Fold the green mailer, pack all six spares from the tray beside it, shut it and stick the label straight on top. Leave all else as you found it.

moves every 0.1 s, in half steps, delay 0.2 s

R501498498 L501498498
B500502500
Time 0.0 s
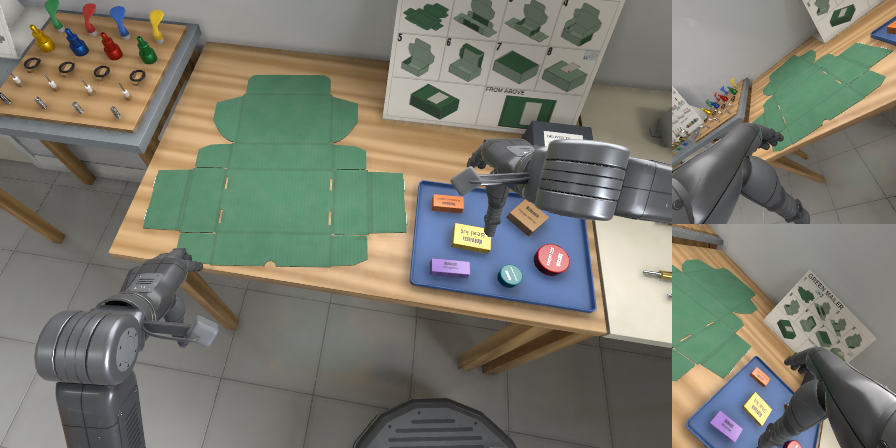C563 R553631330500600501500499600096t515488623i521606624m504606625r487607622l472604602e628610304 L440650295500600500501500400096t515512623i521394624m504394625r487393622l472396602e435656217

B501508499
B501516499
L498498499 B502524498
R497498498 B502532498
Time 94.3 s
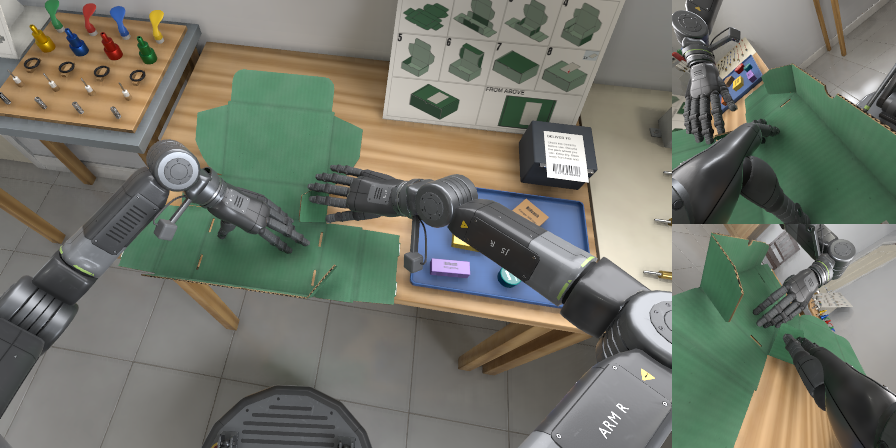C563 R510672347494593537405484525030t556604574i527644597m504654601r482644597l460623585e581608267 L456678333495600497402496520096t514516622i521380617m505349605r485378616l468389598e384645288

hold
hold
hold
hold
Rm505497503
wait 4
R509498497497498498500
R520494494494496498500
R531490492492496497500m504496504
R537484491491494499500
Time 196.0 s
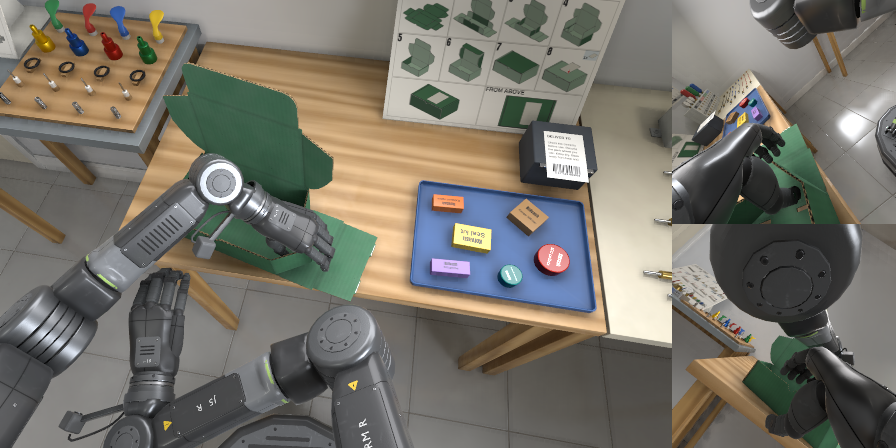C563 R427661301496564577498423564060t514509625i521584625m504585625r488585621l472587610e502634272 L481670320510599497406510531071t515492625i520402625m504410625r487415622l473413609e401633279

Li500496499l499489495
Lm500495500r500492500
Lt500502500
hold
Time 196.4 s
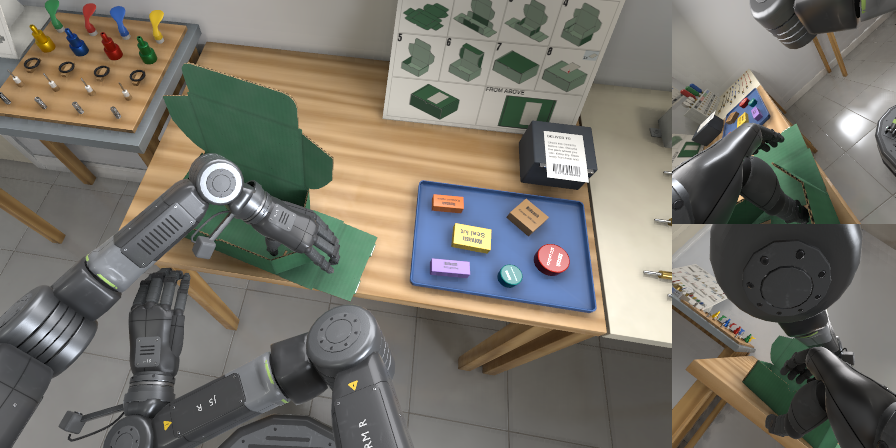C563 R427661301496564577498423564060t514509625i521584625m504585625r488585621l472587610e502634272 L481670320510599497406510531096t515511623i521397625m504395625r487394622l472397603e401633279

hold
hold
hold
hold
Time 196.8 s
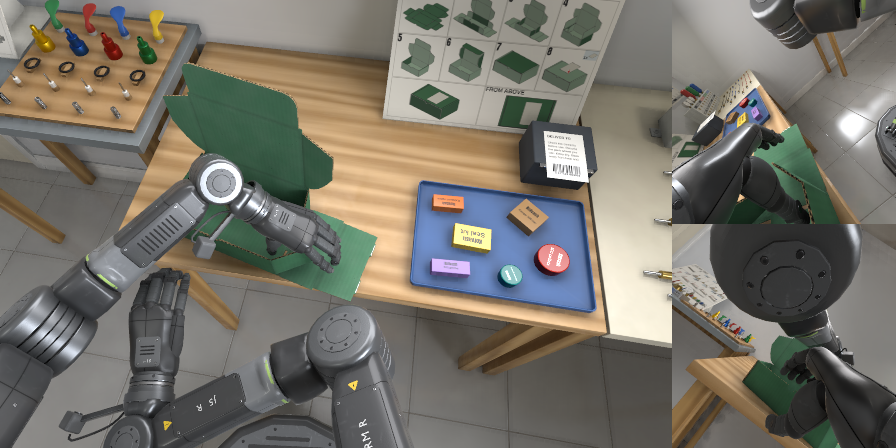C563 R427661301496564577498423564060t514509625i521584625m504585625r488585621l472587610e502634272 L481670320510599497406510531096t515512623i521397625m504394625r487393622l471395602e401633279

hold
L500498500502502501500
L501498503501506503500
L500498504501510503500
L500500504502510504500
L497500505502512504500
R501498498 L497502505501512506500
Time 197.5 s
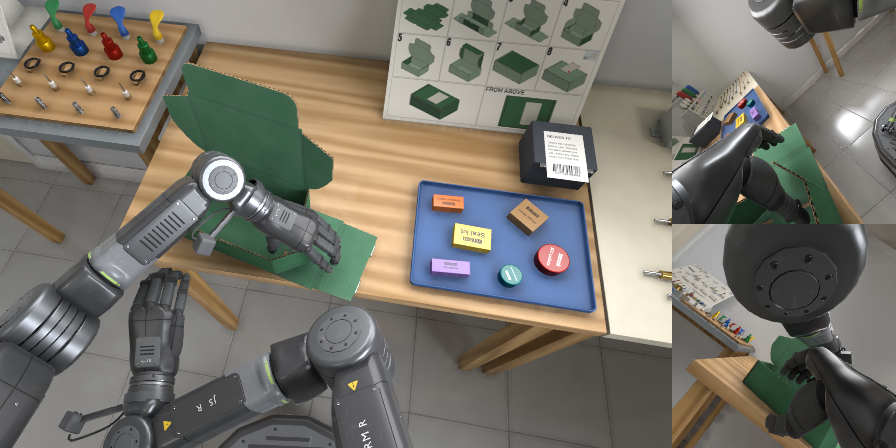C563 R427661301496564577498423564060t514509625i521584625m504585625r488585621l472587610e502634272 L481671321508600497407509536096t515512623i521397625m504394625r487393622l471395602e403631280

L496504507501512506500
L496508507504512505500
L497510508502514504500
L496512509502514504500
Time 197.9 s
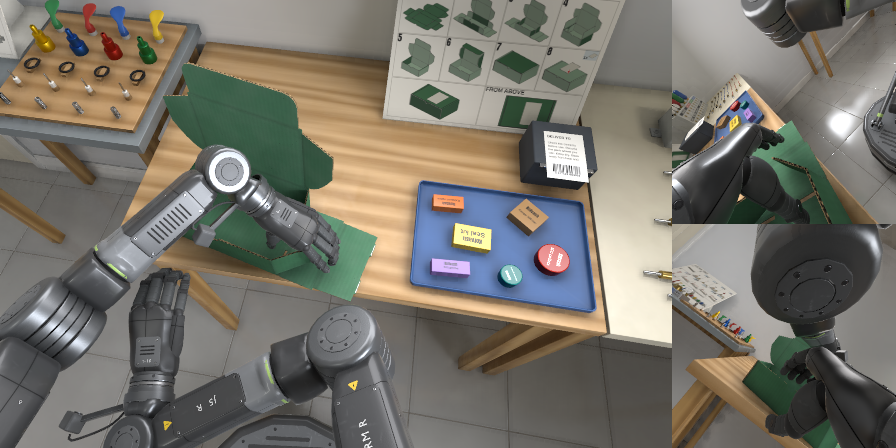C563 R427661301496564577498423564060t514509625i521584625m504585625r488585621l472587610e502634272 L480672323505600497410506543096t515512623i521397625m504394625r487393622l471395602e406628281

L495514511502512504500
L490512512502512504500
L484508514502510504500
L481504514501508503500
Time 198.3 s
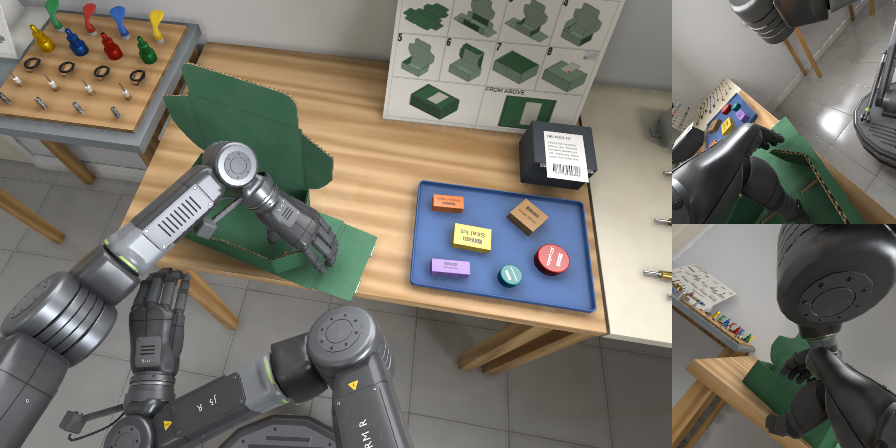C563 R427661301496564577498423564060t514509625i521584625m504585625r488585621l472587610e502634272 L479675325502600499414503551096t515512623i521397625m504394625r487393622l471395602e411626282

L482506512
L488508507502502501500
L494510501
L498510499
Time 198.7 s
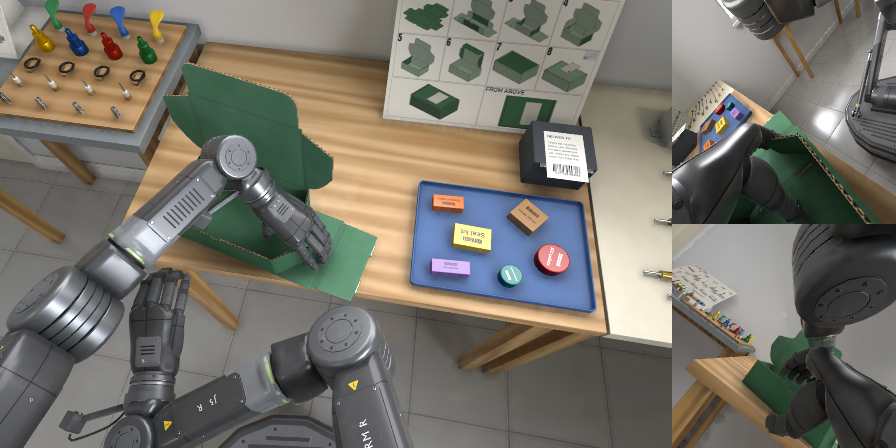C563 R427661301496564577498423564060t514509625i521584625m504585625r488585621l472587610e502634272 L475676328501600499416501555096t515512623i521397625m504394625r487393622l471395602e413624283

hold
hold
R513498491496494500500e523510498 L500506496
R524498485492488497500e545520496 L501506491e490502501
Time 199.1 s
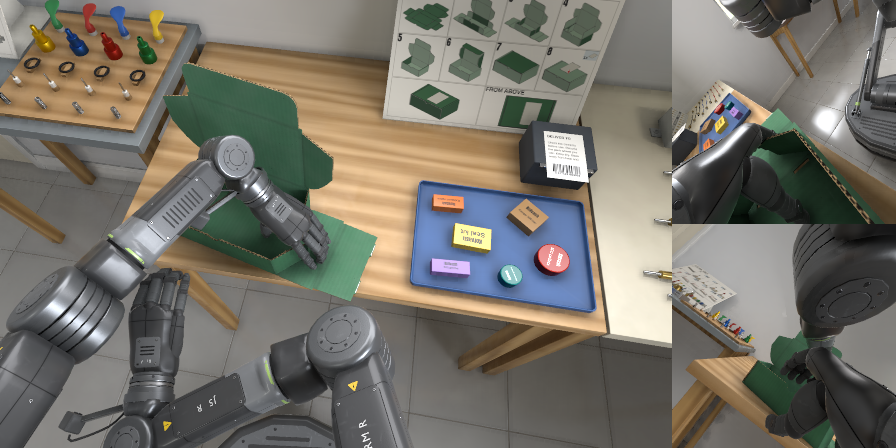C563 R427661301496564577498423564060t514509625i521584625m504585625r488585621l472587610e502634272 L475677329502600499417502555096t515512623i521397625m504393625r487393622l471395602e414624283

R541500474488482497500e575528491 L500506486501498503500t501500500m500502501
R548500469486476496500e592530486 L500506481
R561502465484472495500e612528477 L501506477501498503500
R568506465483470494500e623520472 L502506475500498504500
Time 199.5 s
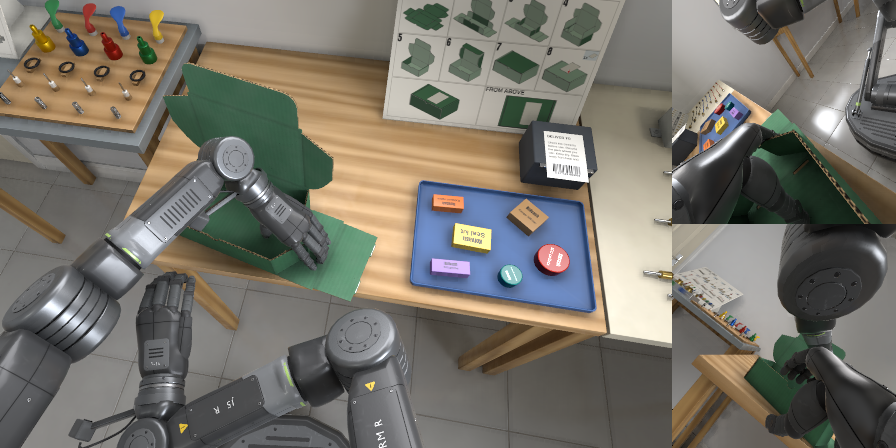C563 R432662297491569572491427568060t514509625i521584625m504585625r488585621l472587610e515639270 L475677327502600500416502555096t515512623i521397625m503394625r487393622l471395602e410625283

R575508465482468495500 L499508476
R574510467482468495500 L499508476501498503500m502500501
R577510473482468495500 L499508476501498503500m503499501
R580512476483468494500e628436475 L499506476
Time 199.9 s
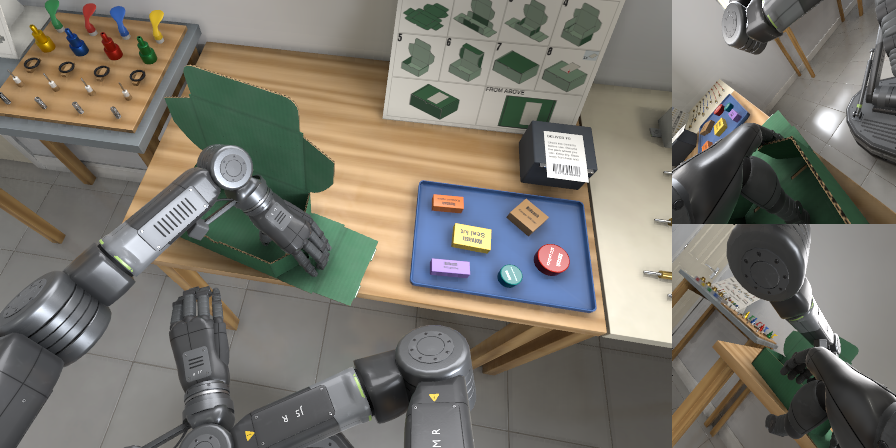C563 R444664290480577560474436573060t514509625i521584625m504585625r488585621l472587610e539639265 L475677324502600499415502553096t515512623i521397625m502395625r487393622l471395602e406628282

R586514477488470497500 L501506477500498504500m503499501
R593518477494470498500 L500506478m502499500
R602524478499472502500e636436407 L500506481
R610528478502470504500 L501506484499500502500
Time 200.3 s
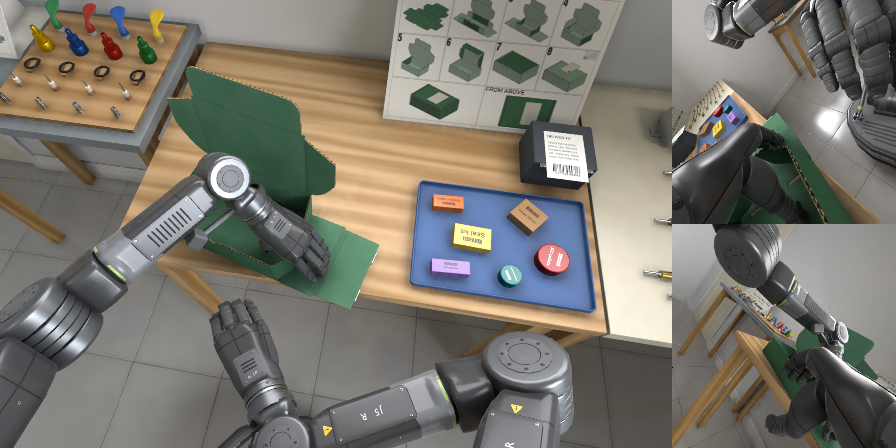C563 R460667284471583547457444571060t514509625i521584625m504585625r488585621l472587610e565627256 L475677320502600500414502551096t515512623i521397625m504395626r487393622l471395602e402630281

R606532480504470505500 L499504490497500501500
R595536482506472506500e578454391 L496502495495500497500m501498500
R572540487507478507500 L495500497494500494500
R551546490510482511500 L494498498495500492500
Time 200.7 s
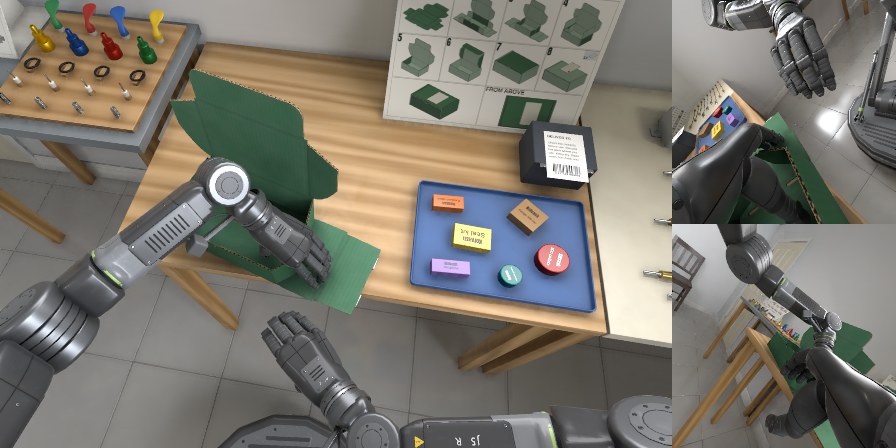C563 R480672280460581542445442560060t514509625i521584625m504585625r488585621l472587610e586616233 L476677318502600499414503551096t515513623i521397625m505394625r487393622l471395602e402631280

R538558493514486516500e504518476 L494498498495500492500t500499500m499500500
R530572493518490521500 L493498500494500491500m499501500
R523580494520492525500 L496498500494500491500m499501500
R520586491522492529500 L496500500t501499501
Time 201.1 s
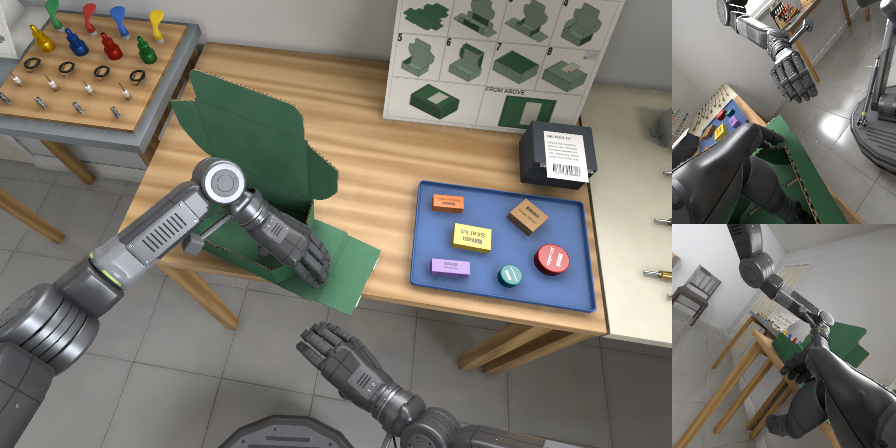C563 R490682278449574544444433549060t514509625i521584625m504585625r488585621l472587610e588618227 L475676318507600496415508551096t514513623i521397625m505393625r487393622l471395602e401632280

R518576495522490529500
R517558499520492527500 Lt501498501
R517536518516494522500
R515520543510498514500e464528534
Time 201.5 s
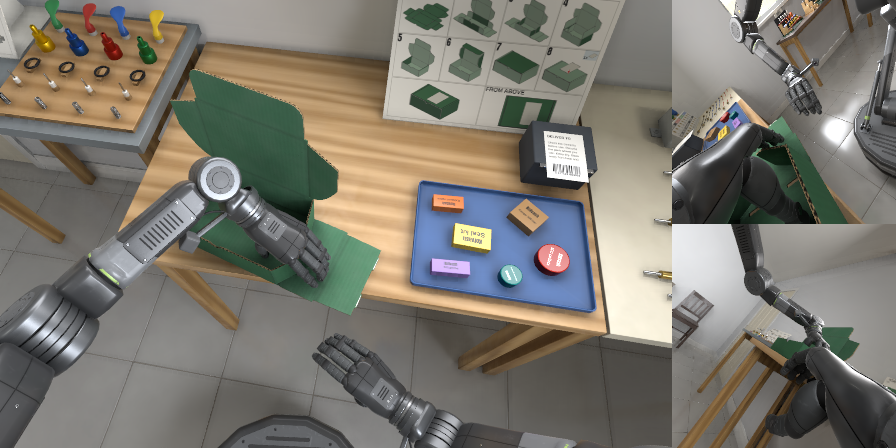C563 R494696277435558549454419536060t514509625i521584625m504585625r488585621l472587610e582628231 L475676318510599494415511551096t515513623i521397625m504393625r487393622l471395602e401632280

R510508561506500509500e462504559
R505500563e456488579 Lt502499500
R503498547502500501500e459482571
R503498525
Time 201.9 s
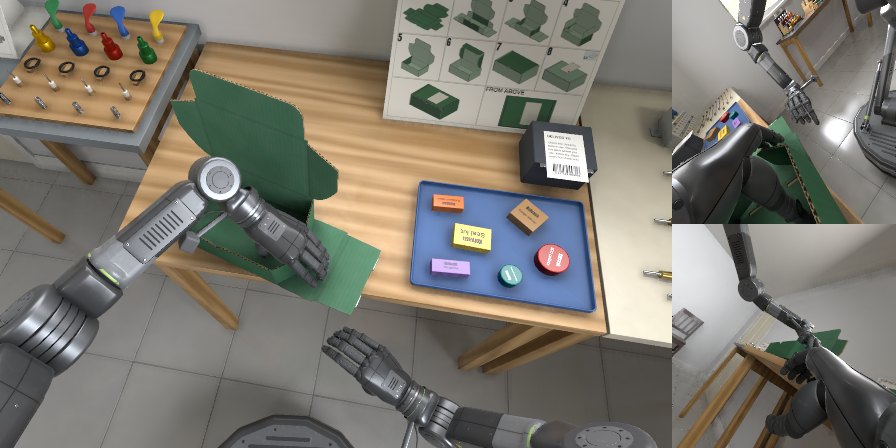C563 R497701286427545552464411528060t514509625i521584625m504585625r488585621l472587610e573634243 L475676318510599494415511551096t515512623i521397625m504393625r487393622l471395602e401632280

hold
Lt501499500
R498496499 Lt501498500
hold
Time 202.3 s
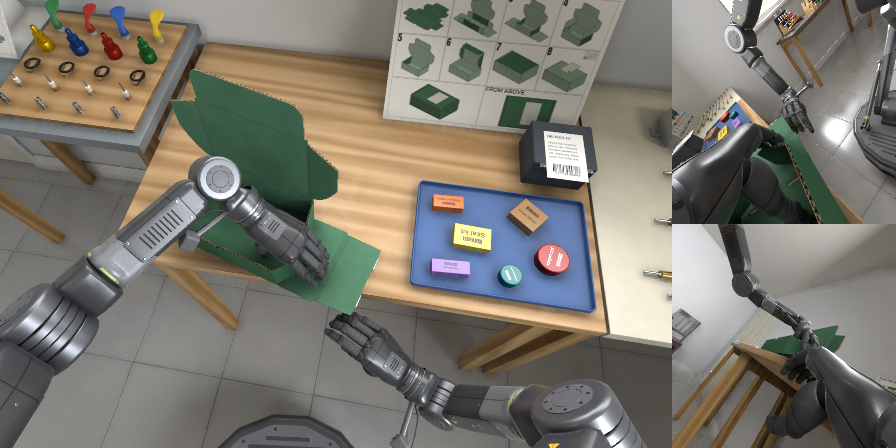C563 R498701290427545552464411527060t514509625i521584625m504585625r488585621l472587610e570632248 L475676318510599494415511551096t515512623i521397625m504393625r487393622l471395602e401632280

Lt502496501
R496498500 Lt502496501
Lt502496501
R496498500
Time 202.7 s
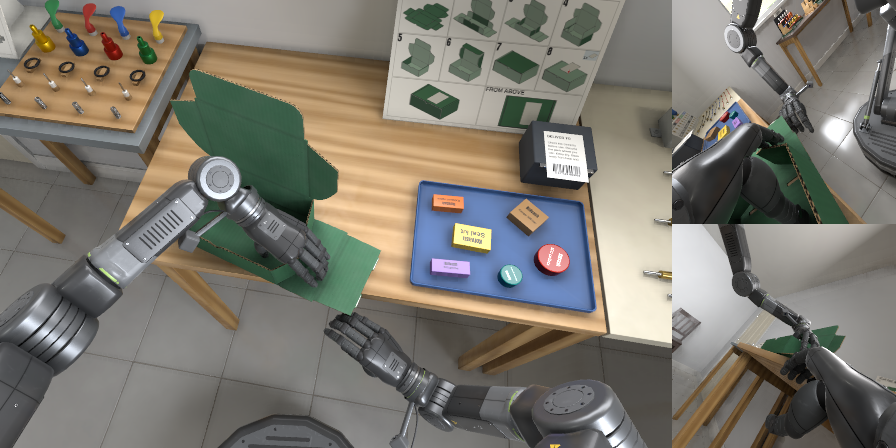C563 R498701291428545552464411527060t514509625i521584625m504585625r488585621l472587610e570632248 L475676319509599494415511551096t515512622i521396625m504393625r487393622l471395602e401631280

hold
hold
hold
hold
hold
hold
hold
hold
hold
hold
hold
hold
hold
hold
hold
Lt502496501
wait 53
Lt503496500
hold
Lt503496501
Lt502497501
hold
hold
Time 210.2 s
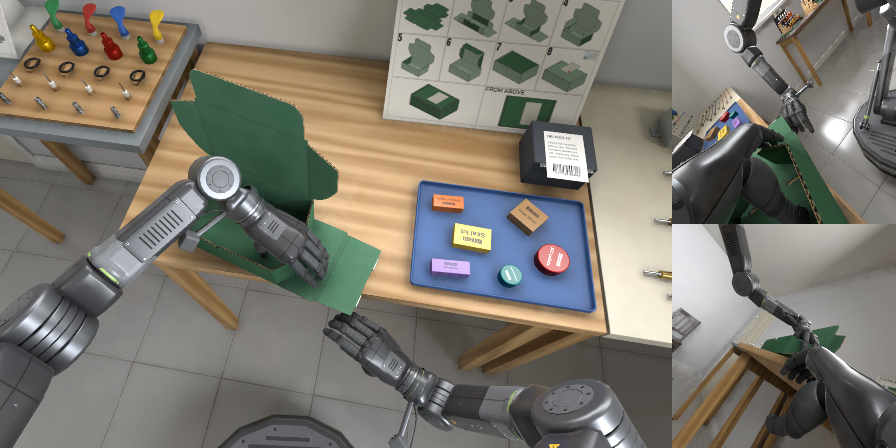C563 R497701291428545552464411527060t514509625i521584625m504585625r488585621l472587610e570632248 L475676318509599494415511551096t516511622i521396625m504393625r487393622l471395602e401631280

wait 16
L499498497498498499500
L500494500498496499500
L501490506499494497500t501497501
L501486510501494498500t499500501
L500490514500498500500t498503501
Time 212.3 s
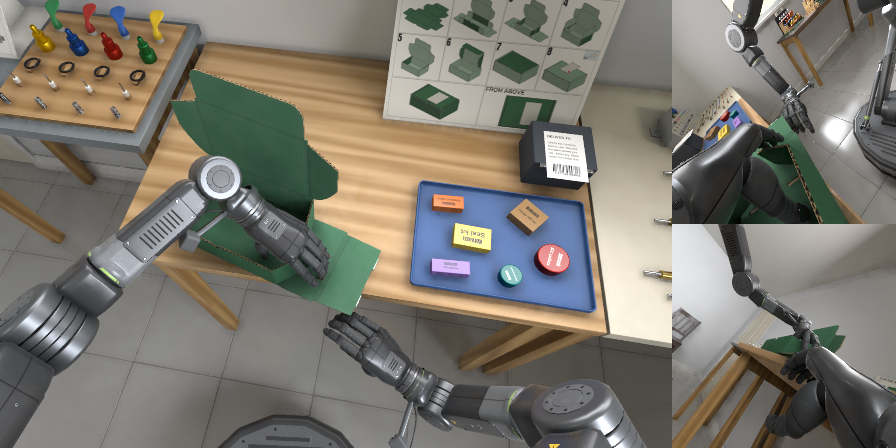C563 R497701291428545552464411527060t514509625i521584625m504585625r488585621l472587610e570632248 L476675319510599494414511550096t518508623i521396625m504393625r487393622l471395602e401631280

L502494516502504501500t498504500
L501498517502508501500
L500500514502510501500
L497504512
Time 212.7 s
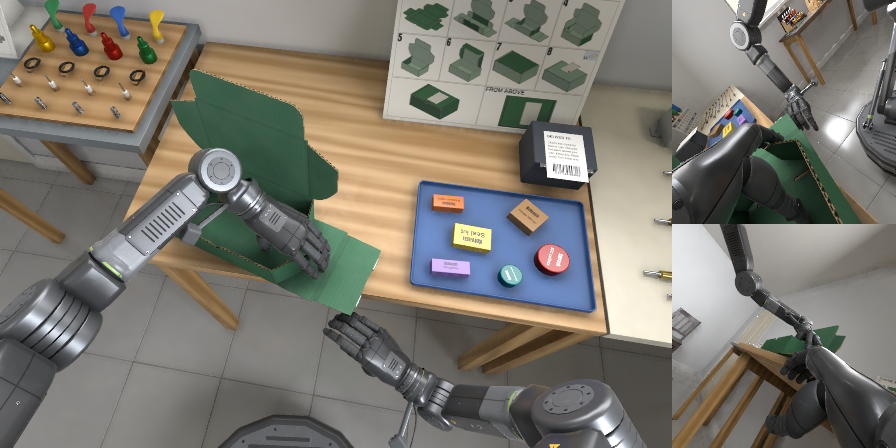C563 R497701291428545552464411527060t514509625i521584625m504585625r488585621l472587610e570632248 L476674322509599495415511551096t516511623i521396625m504393625r487393622l471395602e405629281

L498508506
L498510503
L497508501
L498506499
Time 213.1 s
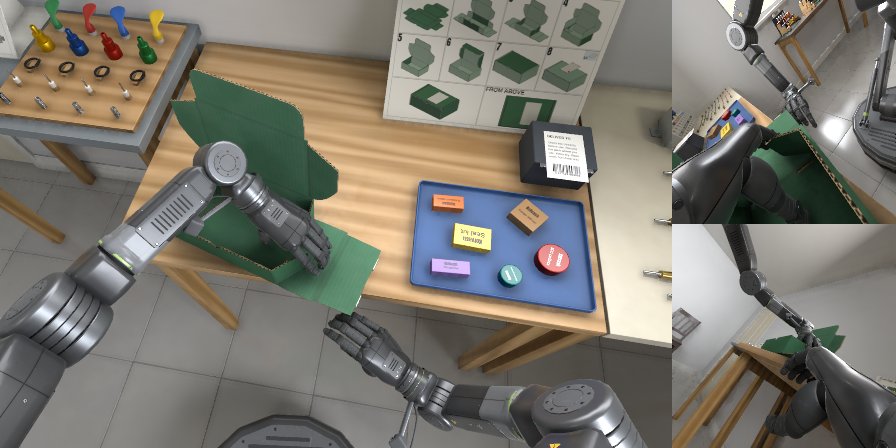C563 R497701291428545552464411527060t514509625i521584625m504585625r488585621l472587610e570632248 L476676324509599494416510553096t515512623i521396625m504393625r487393622l471395602e408627282

hold
hold
hold
hold
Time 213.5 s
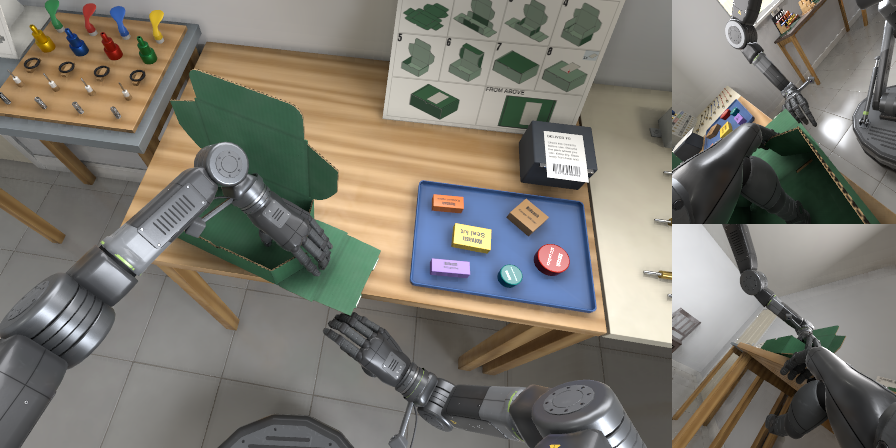C563 R497701291428545552464411527060t514509625i521584625m504585625r488585621l472587610e570632248 L476676324508600495416509553096t516513623i521396625m504393625r487393622l471395602e409627282

Lt499499500
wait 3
Lt498499500
hold
hold
Lt498498500
hold
Lt498497500
Lt498496501
Lt498495501
hold
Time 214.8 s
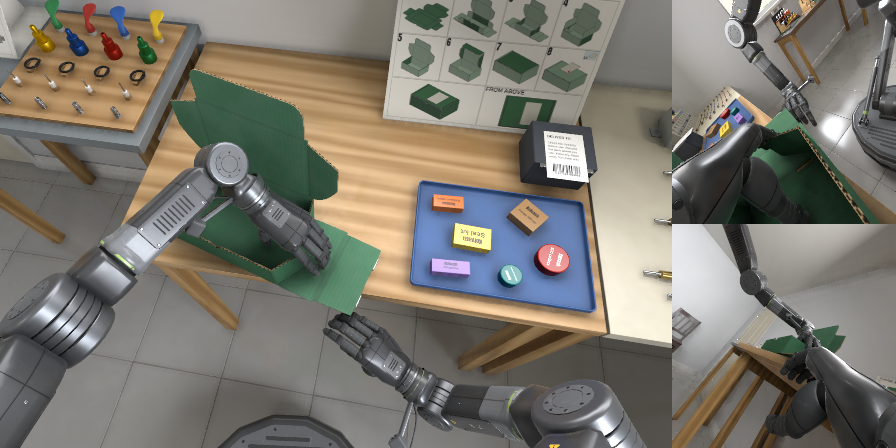C563 R497701291428545552464411527060t514509625i521584625m504585625r488585621l472587610e570632248 L476676325508600495416509553096t516513622i521396625m504393625r487393622l471395602e409627282

hold
Lt498495501
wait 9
Lt497495501
hold
hold
hold
hold
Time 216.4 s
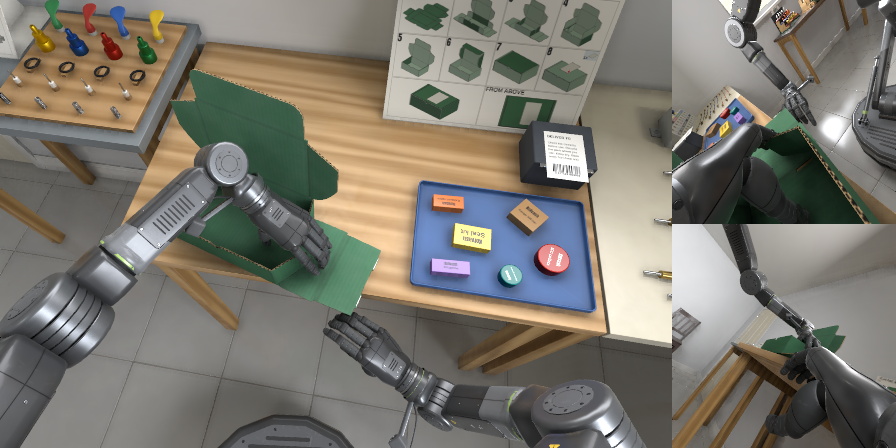C563 R497701291428545552464411527060t514509625i521584625m504585625r488585621l472587610e570632248 L476676325508600495416509553096t515512622i521396625m504393625r487393622l471395602e409627282

Lt497496501
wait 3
Li501498499m500513501r500508501l500507504
Li501509502m499516501r499516503l498514506
Li502516504m499515501r497516503l496514506
Li503516503m499516499r497516501l497515505
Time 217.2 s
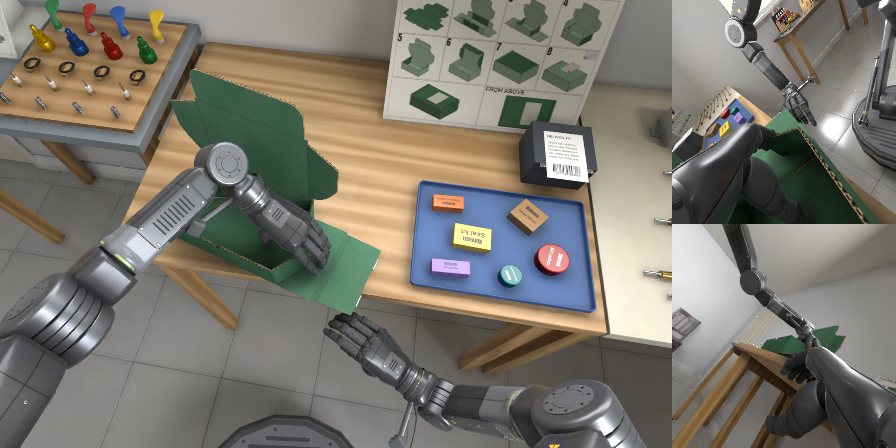C563 R497701291428545552464411527060t514509625i521584625m504585625r488585621l472587610e570632248 L476676325508600495416509553095t515512623i522400626m504404626r487401623l471403606e409627282

Li502516501m500516498r499516500l498515503
Li500517500m500515497r500516499l499515502
Li499516499m501515496r501516498l501514501
Li498516498m501514495r502515497l503514500
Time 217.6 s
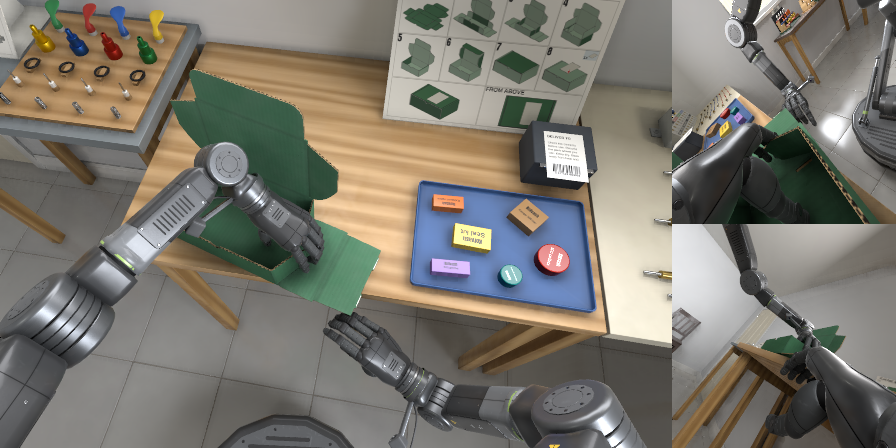C563 R497701291428545552464411527060t514509625i521584625m504585625r488585621l472587610e570632248 L476676325508600495416509553074t515512623i524423629m503424625r485423624l467423611e409627282

Li498516497m501514495r502515496l504513499
Li498516496m500513494r502514495l505512498
Li499514495m500513493r502514494l505512497
Li499514494m501512492r502513493l505512496
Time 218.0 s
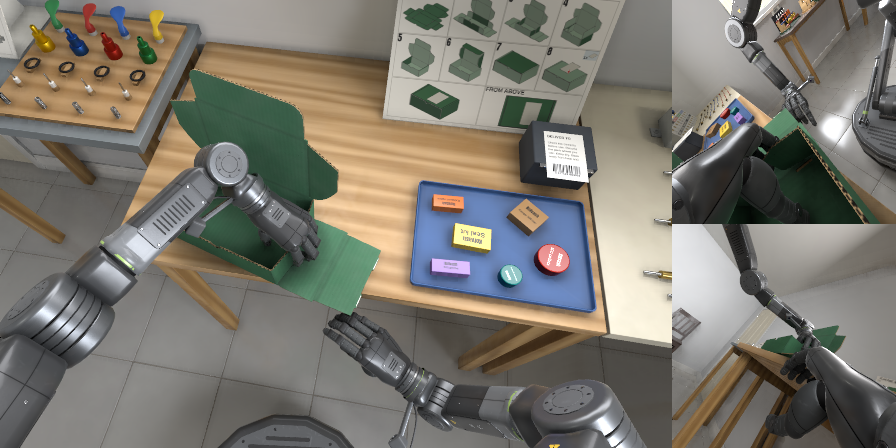C563 R497701291428545552464411527060t514509625i521584625m504585625r488585621l472587610e570632248 L476676325508600495416509553055t515512623i521443626m504442618r487442620l471440610e409627282

Li499514493m501511491r502513492l505511495
Li498514492m500511490r502512492l505511494
Li498510493m500510490r502511491l504509494
Li499504497m501509490r502510490l503507495
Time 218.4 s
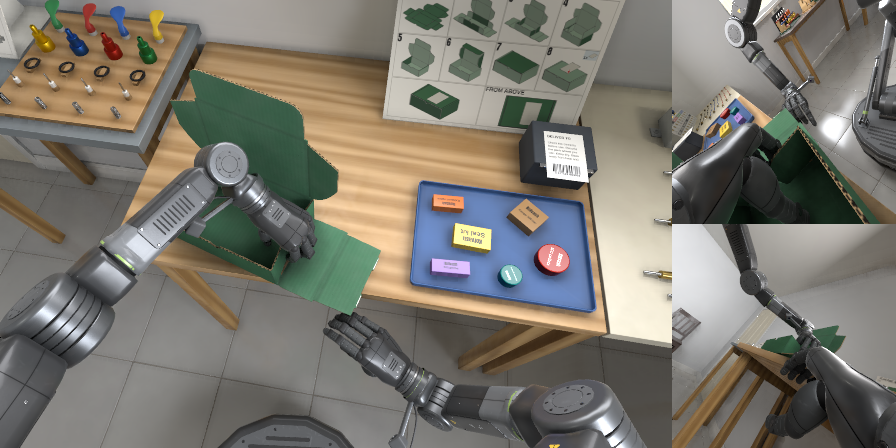C563 R497701291428545552464411527060t514509625i521584625m504585625r488585621l472587610e570632248 L476676325508600495416509553038t515512623i520460618m505457607r489458610l478455604e409627282

Lt497497500i500498501m501505493r501507492l502504496
Lt497499499r500504494l502503496
hold
Lm499501498r500501495l502502496
